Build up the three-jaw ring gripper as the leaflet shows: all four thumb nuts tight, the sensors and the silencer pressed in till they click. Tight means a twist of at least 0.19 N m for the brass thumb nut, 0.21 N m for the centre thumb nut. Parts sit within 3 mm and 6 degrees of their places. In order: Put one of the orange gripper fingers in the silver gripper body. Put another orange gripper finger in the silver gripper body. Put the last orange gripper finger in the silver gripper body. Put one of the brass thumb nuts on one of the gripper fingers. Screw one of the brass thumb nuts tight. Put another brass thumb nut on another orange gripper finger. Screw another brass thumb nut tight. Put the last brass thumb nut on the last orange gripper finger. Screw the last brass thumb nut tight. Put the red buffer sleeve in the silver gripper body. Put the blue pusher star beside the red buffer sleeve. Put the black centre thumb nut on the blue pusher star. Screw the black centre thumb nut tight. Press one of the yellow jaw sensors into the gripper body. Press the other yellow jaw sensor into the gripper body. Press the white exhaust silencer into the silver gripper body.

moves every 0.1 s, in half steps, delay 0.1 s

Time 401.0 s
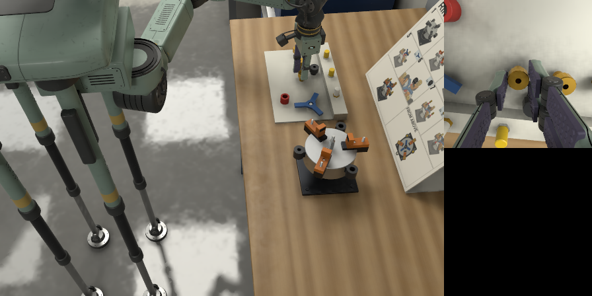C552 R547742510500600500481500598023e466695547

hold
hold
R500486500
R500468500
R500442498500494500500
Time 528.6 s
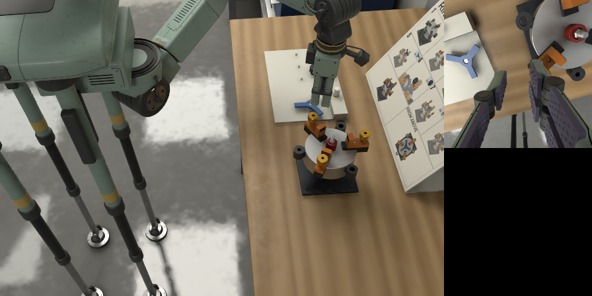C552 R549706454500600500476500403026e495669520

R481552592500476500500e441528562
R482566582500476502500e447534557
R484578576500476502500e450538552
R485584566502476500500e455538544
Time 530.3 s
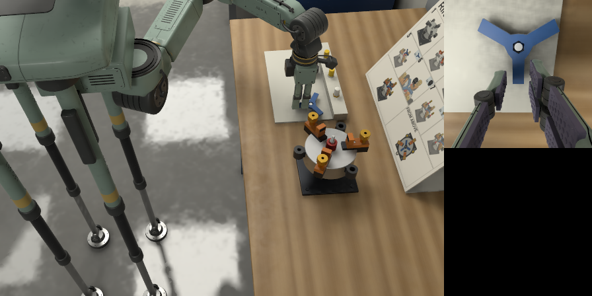C552 R542743482500600500506500400026e475688542

hold
hold
R500500500500500500481
hold
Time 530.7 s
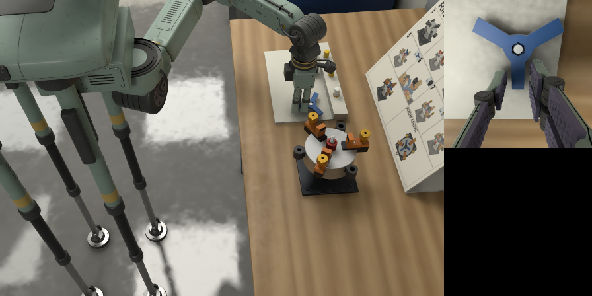C552 R542745482500600500506500400026e475688543

hold
hold
hold
hold
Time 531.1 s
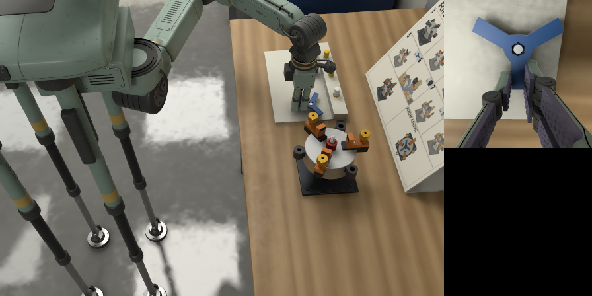C552 R542745482500600500506500400013e475688543

hold
hold
hold
hold
R500484500
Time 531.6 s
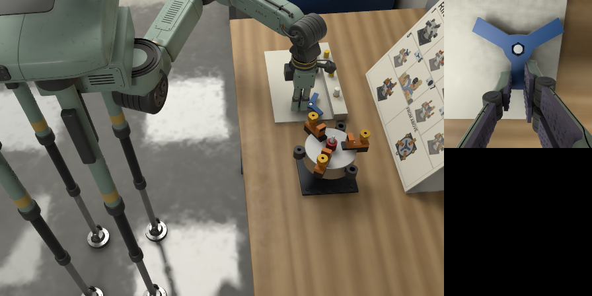C552 R542745482500600500506500400013e475688543

R500466500
R500442498
R501424492e503462486
R502410476e513450476
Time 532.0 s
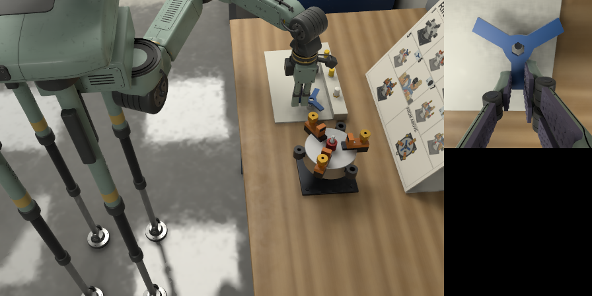C552 R542739482500600500506500400013e475686542

R502408458e525448466
R503414442e534450460
R505418430e539450452
R505428421e543452447
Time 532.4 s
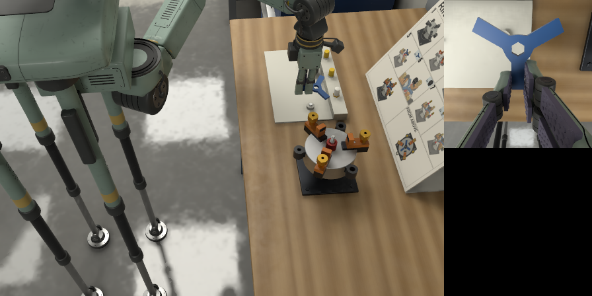C552 R542721474500600500506500400013e479676536

R504438413
R505454407500500500500e564488443
R507468398
R507486396
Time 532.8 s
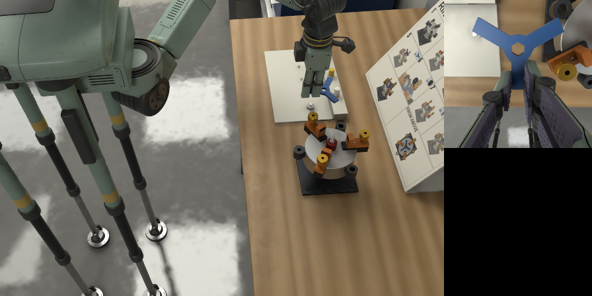C552 R544707457500600500506500400013e489668525

R506496395e562498430
R504508401e563514435
R506518416
R505530442
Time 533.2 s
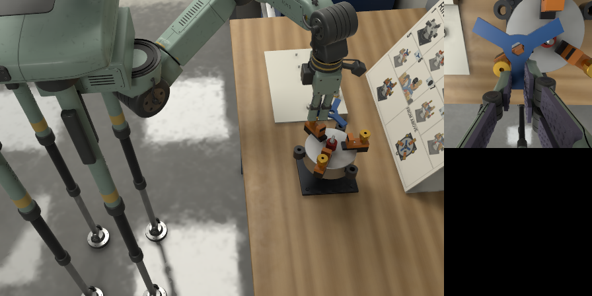C552 R545706436500600501506501400013e503668511

R503532472
R500524492
hold
hold
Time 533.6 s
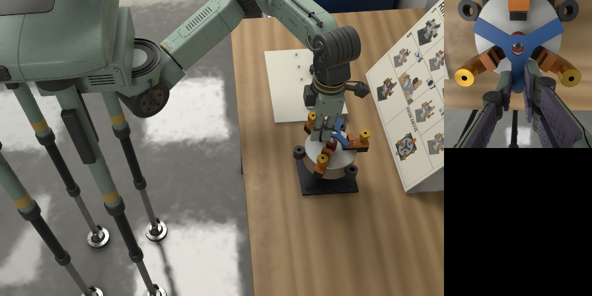C552 R546712427500600500506500400013e508671506

hold
R500510500
R500520498
R500526500
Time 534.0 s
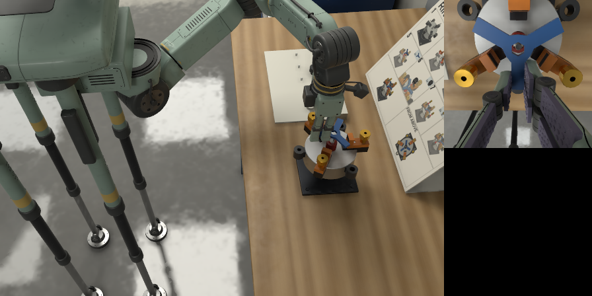C552 R546712428500600500506500400013e508672507

R500526500e501506504
R500524500
R500520500
hold
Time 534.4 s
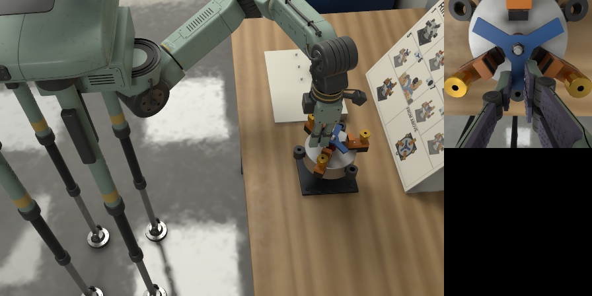C552 R546718427500600500506500400013e508674508

hold
hold
R500500500500500500510
R500500500500500500507
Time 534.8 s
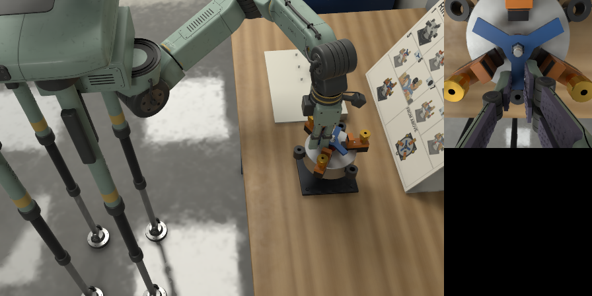C552 R546719428500600500506500400013e509674508

hold
hold
R500492500
R500478500
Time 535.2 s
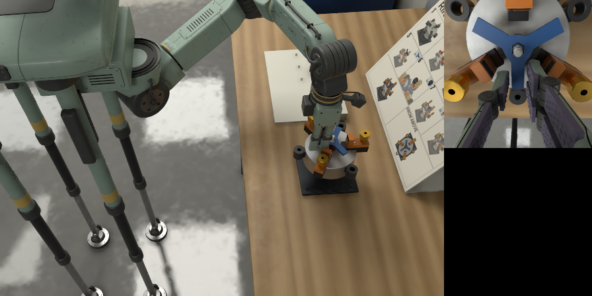C552 R546719428500600500506500400020e509674508

R501456506500492500500
R503436519500480500500e480464500
R506438544500454500520e463456515
R511458573500422500500e462482538
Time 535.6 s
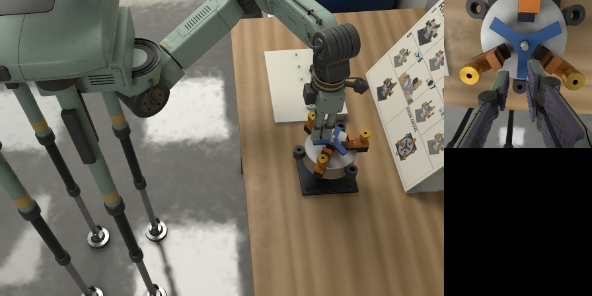C552 R546709430500600500515500401020e507671508

R515482594500402500500e459500555
R515496603500394500500e448494557
R513504602500394500500e451502556
R512508598502396500500e456510551
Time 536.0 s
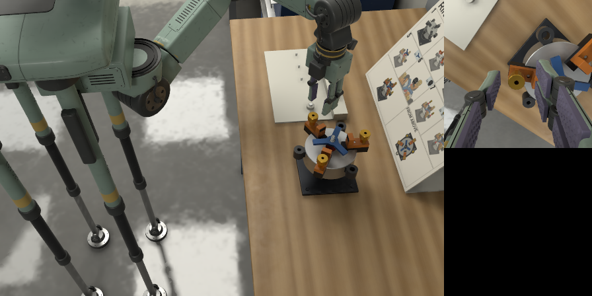C552 R549705449500600500574500433040e497668517

R514516600502394500500e451502546
R514522600502394500500e446494541
R512528596500396500500e458514541
R515534594500394500500
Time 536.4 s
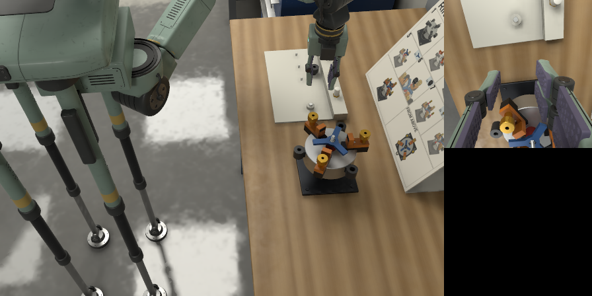C552 R551709469500600500600500502040e487668527

R513540592500396500500
R513540594502392500500e463518532
R513540594502392500500e468524531
R513540592500394500500e469516525
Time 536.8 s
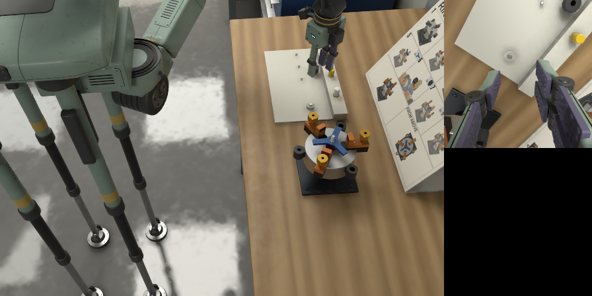C552 R553717489500600500571500570040e479672534

R512540590500396498500e466500518
R511540594502394498500
R512544588502402500500e482528521
R512552576500414500500
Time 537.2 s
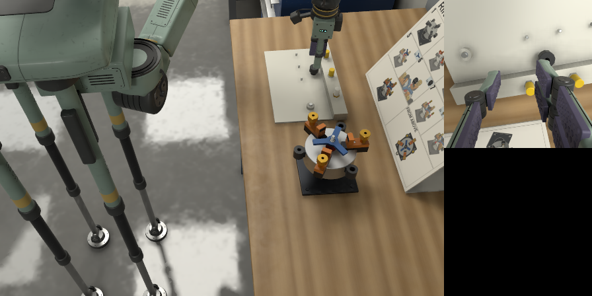C552 R555725508500600500505500600040e472674539

R508556554500438500500
R504550531500468498500
R500534510
R500518502
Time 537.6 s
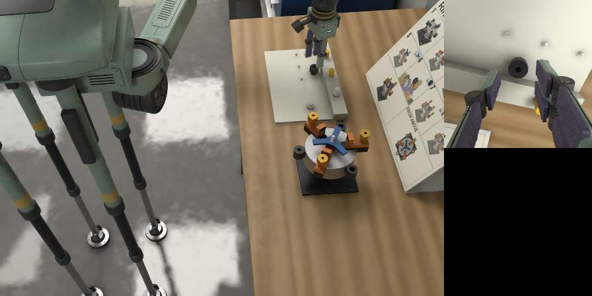C552 R557736517500600500469500595040e470681542

R500504500502500500500
hold
hold
R500514500
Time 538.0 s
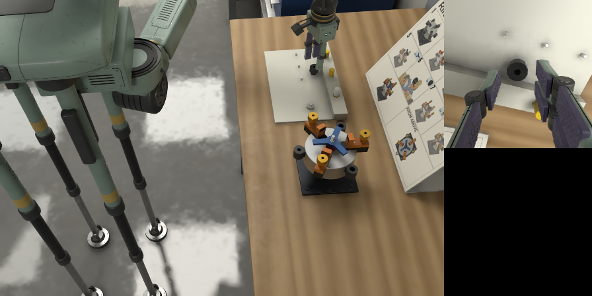C552 R557737517500600500468500595040e470682543

R500528500
R500534500
R500528500
R498516500
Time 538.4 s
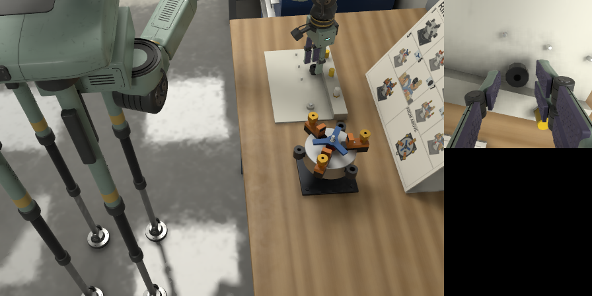C552 R557742518500600500469500595040e470684543

R498506500
hold
R500500500500500500477
hold
hold
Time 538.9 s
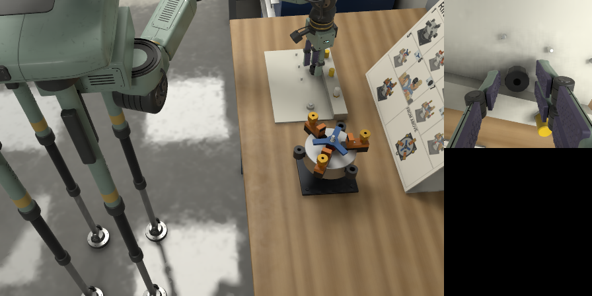C552 R557743517500600500469500595040e470686544

hold
hold
hold
hold
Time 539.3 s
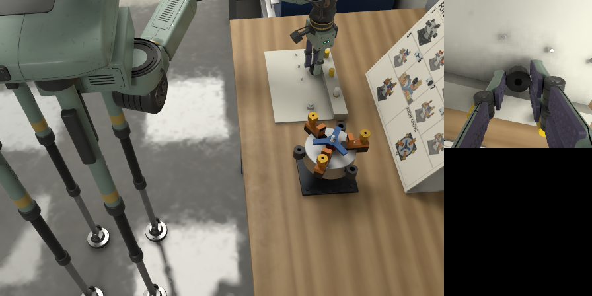C552 R557743517500600500469500595027e470686544

hold
hold
hold
R500484500e499486496
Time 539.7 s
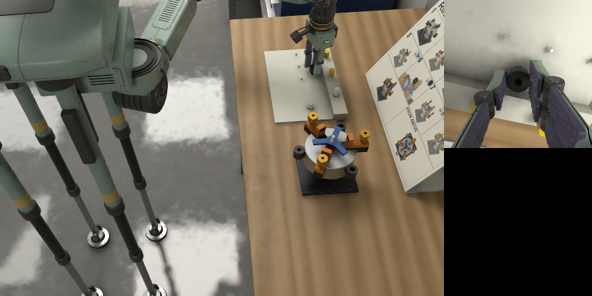C552 R557743517500600500469500595026e470686544

R500464500e497476493
R501434496500494500500e500466488
R500416488500486500500e503458484
R499416461500474500500e508452477
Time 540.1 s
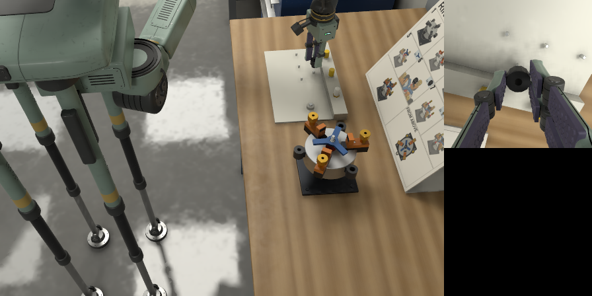C552 R557734517500600500466500594026e470681542

R498424433500464500500e521464475
R497436408500458500500e531478475
R497448398500456500500e534474472
R495454395500458502500e538478469
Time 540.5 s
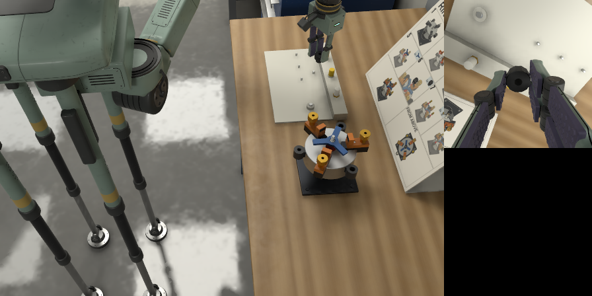C552 R556719502500600501443500582026e474674538

R496454393498458502500e543484465
R498454394498456500500e544480461
R498454394500456500500e549484458
R496458393500458500500e549486454
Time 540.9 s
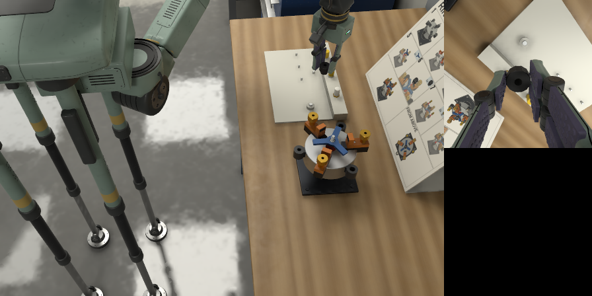C552 R556710481500600501421500561026e482669531

R496464389498456500500e556496452
R496474391500456500500e551488446
R497482387500456500500e553492443
R495490385500456500500e553494437
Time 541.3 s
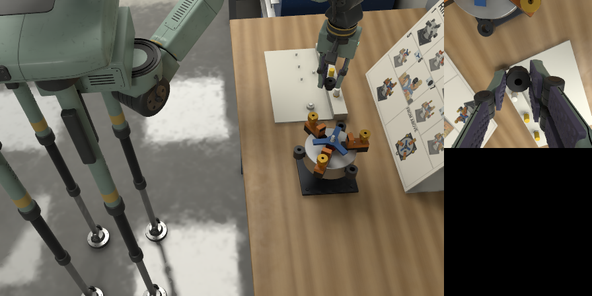C552 R556703458500600501406499534026e493667521

R495496385498458500500
R496504393498462500500
R496510404498470498500e543508443
R498522433498482498500e539524465
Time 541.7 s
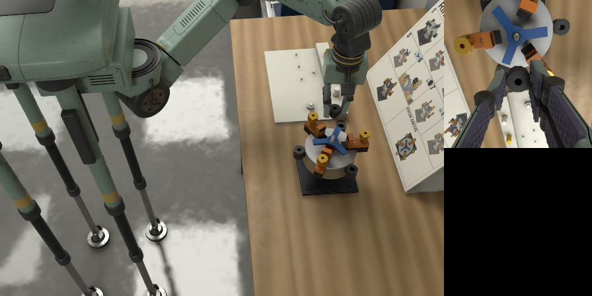C552 R555702435499600501400499506026e503664507

R501530464498492500500
R500524488
hold
hold
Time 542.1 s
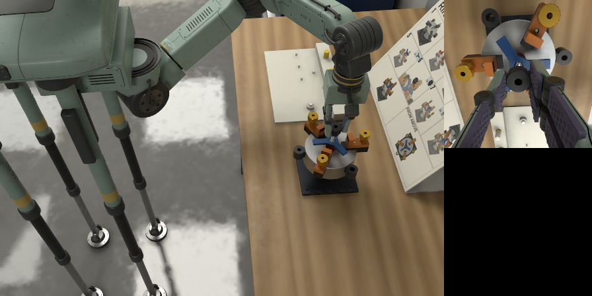C552 R555707428500600500400500500026e509668502

hold
hold
R500510500
R498520500
R500524500
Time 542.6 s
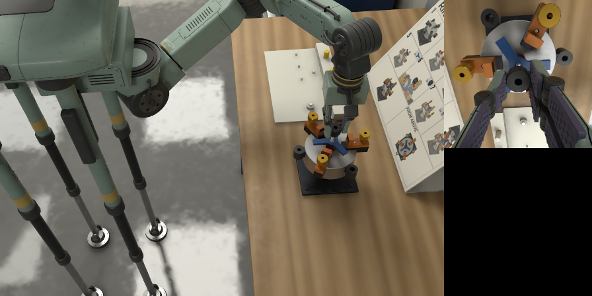C552 R555708428500600500400500500026e509669503

R500520500
R500512500
hold
hold
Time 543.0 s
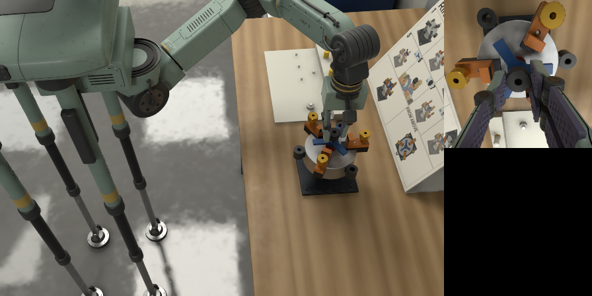C552 R555712428500600500400500500026e509671503

R500502500500546500500
R500502500500590500500e512526500
R500500500500614500500
R500500500500616500500
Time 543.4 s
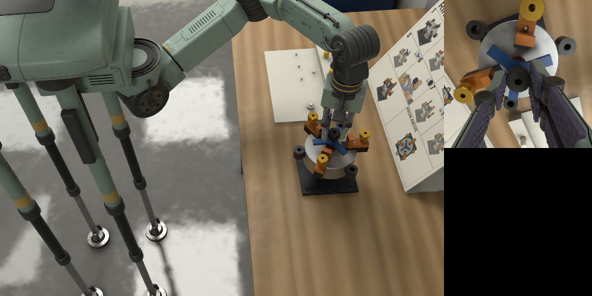C552 R555712428500600500408500539026e511673503

R500500500500616500500e516534499
R500500502500616500500e504512503
R500500502500614500500e500500502
R500500502500616500500e502508500
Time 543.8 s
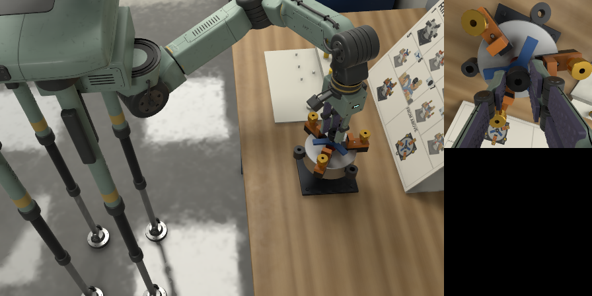C552 R555712428500600500465500594026e513679503

R500500502500616500500e500500500
R500500502500616500500e500502500
R500500502500616500500e497496504
R500500502500614500500e497498504
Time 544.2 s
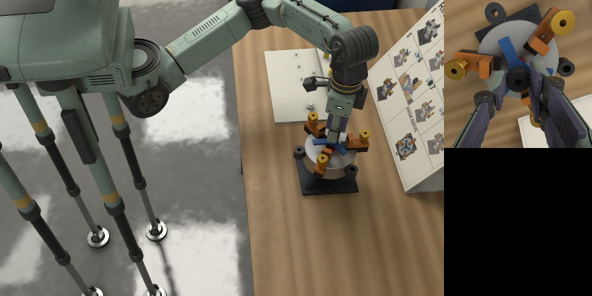C552 R555712428500600500545500590026e513679503

R500500502500614500500e500500502
R500500502500616500500e498496502
R502500502500616500500e502504500
R502500502500614500500e498496500
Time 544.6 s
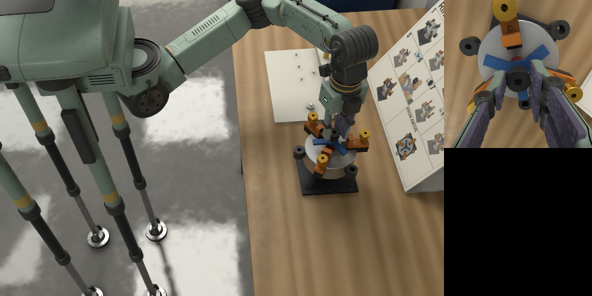C552 R555712428500600500596500530026e513679503

R502500502502616500500e500500498
R502500502502614500500e502504498
R502500502500614500500e500498500
R502500502500614500500e502502498
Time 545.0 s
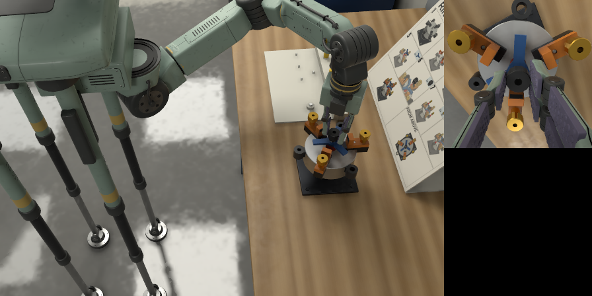C552 R555712428500600500587500451026e514679503

R502500502502616500500e498494500
R502500502502614500500e500500498
R502500502500614500500e498494498
R502500500502614500500e498494498
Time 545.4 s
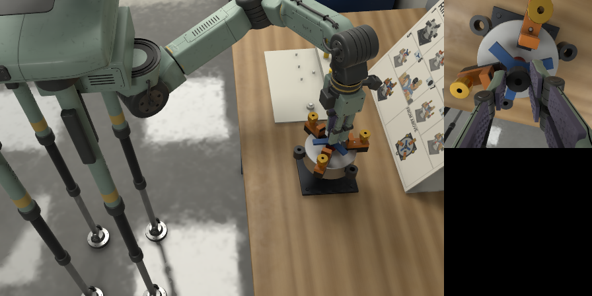C552 R555712428500600500525500403026e513679503

R502500500502616500500
R502500500500608500500e507510497
R502500500500570500500
R502500502500530500500
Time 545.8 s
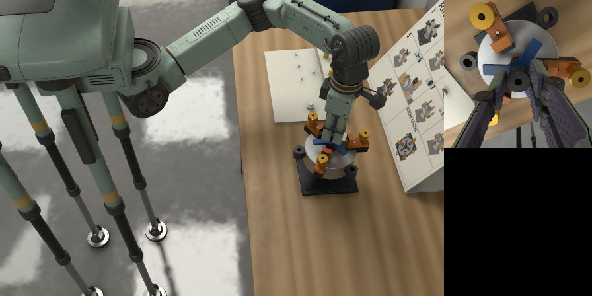C552 R555712428500600500450500413026e514681503

hold
hold
R502500500500500500510
R502500500500500500508
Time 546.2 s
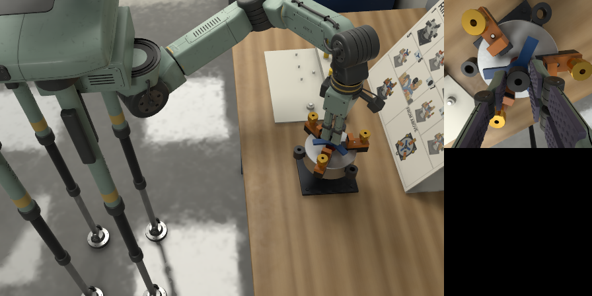C552 R555712428500600500445500416026e514681503

hold
hold
R498498500500490500500
R498498500500452500500e489480502
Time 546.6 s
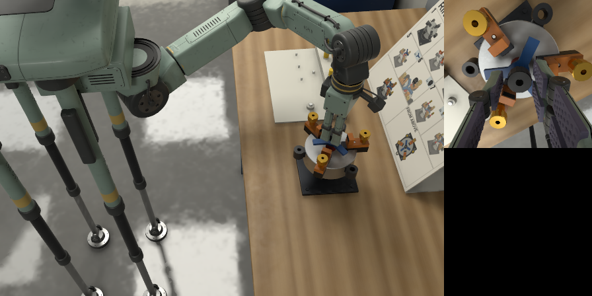C552 R555712428500600500445500416034e514681503

R500498502500410500500
R500500502502388500500e481462503
R500500500500382500500
R498500500500384500500e480460500
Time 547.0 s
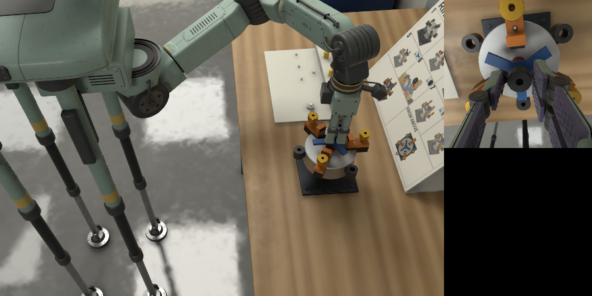C552 R555712428500600500505500400034e512676503

R500500500500384500500e487478502
R500498502500380500500
R500500500500384500500e502502500
R500500500500380500500
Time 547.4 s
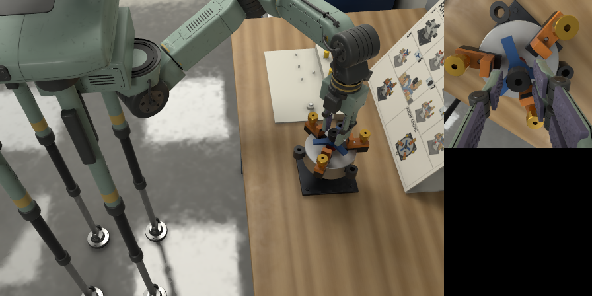C552 R555712428500600500577500436034e509670503

R498500498500380500500e504508501
R500500500500380500500
R500500500500384500500e498496500
R500500500500380500500e498496500
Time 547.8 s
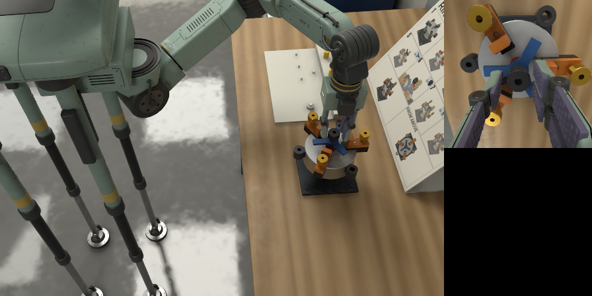C552 R555712428500600500599500514034e509671504

R498500500500380500500e504508499
R500502500500382500500e502504498
R500500500500384500500e502502498
R500498500500382500500e500498498
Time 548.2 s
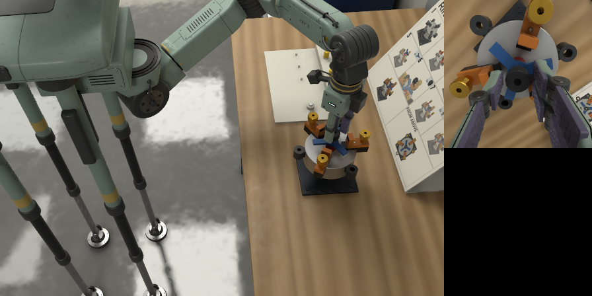C552 R555712428500600500555500583034e509671504

R500500500500382500500e502502498
R502500498500382500500e500500498
R500500498500384500500
R500500500500384500500e498496500
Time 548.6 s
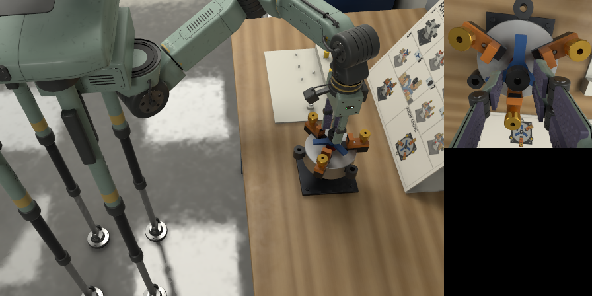C552 R555712428500600500476500597034e509671503

R500500502500380500500e504506501
R502500500500382500500e504508501
R500500500500384500500
R500500500500382500500e496492499
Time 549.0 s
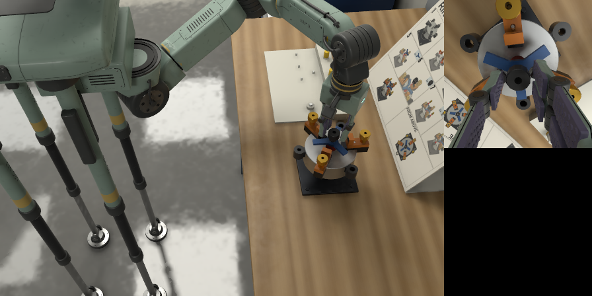C552 R555712428500600500412500547034e509671503

R500500500500390500500
R502500500500430500500
R500500500500472498500
hold
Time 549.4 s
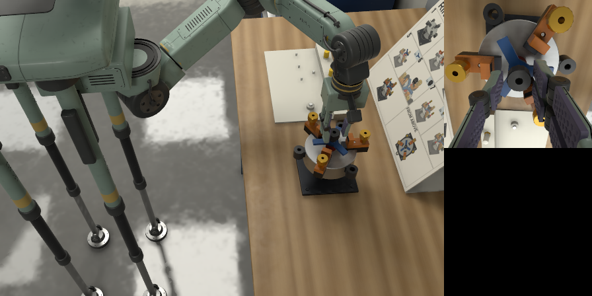C552 R555712428500600500401500486034e508668503

R500500500500500500483
hold
hold
hold
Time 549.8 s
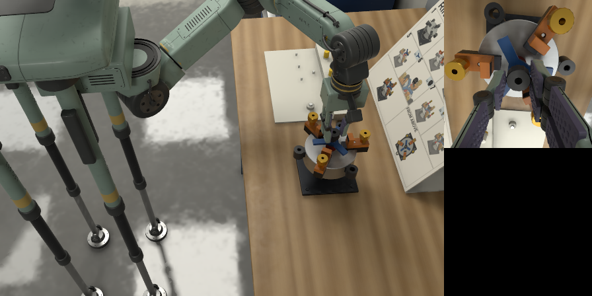C552 R555712428500600500401500486027e508668503

hold
hold
hold
hold
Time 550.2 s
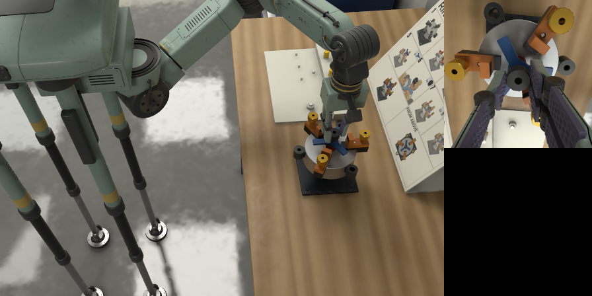C552 R555712428500600500401500486026e508668503

R500500500500508500500
R500500500500546500500
R500500500500590500500
R500500500500612500500
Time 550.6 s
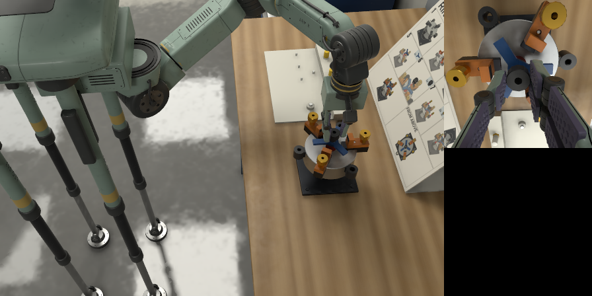C552 R555712428500600500400500507026e508669503

R500500500500616500500e520538500
R500500500500618500500
R500500500500618500500e515530497
R500500500500618500500e502506498
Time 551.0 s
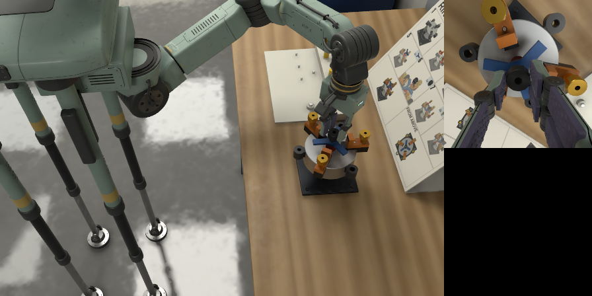C552 R555712428500600500437500578026e513677503

R500500502500620500500e500502500
R500502502500616500500e498498502
R500502502500618500500e500500500
R500502502500616500500e502502500
